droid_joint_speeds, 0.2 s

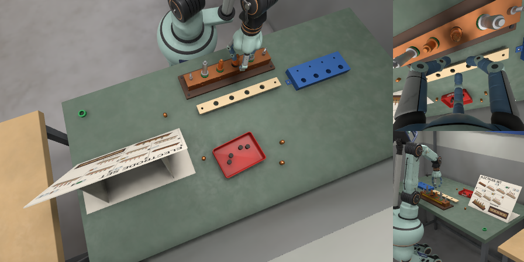R joints -29 -11 120 -5 61 -17, 279 151 139, -1 1 -100, 66 75 0, 36, tips 0 -26 147, 22 13 147, -23 13 147. Torso joints 166. Base. Camera 716 -91 760, -30 4 -95, 19 98 -2

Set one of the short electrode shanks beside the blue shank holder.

[-0.22, -0.27, 0.12, -0.07, 0.15, -0.49, 0.75, 0.000, 0.000, 0.000, 0.000, 0.000, 0.000, 0.000, 0.000, 0.000, 0.000, 0.000, 0.000, 0.00]
